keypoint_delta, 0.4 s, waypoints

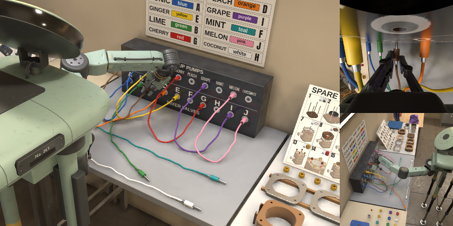R -54 836 1537, -34 80 49, 70 56 -43, 15. Base. Camera 923, 2 52 85, 100 -4 0

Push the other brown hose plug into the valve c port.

R507500509511508495491491508 B500500500
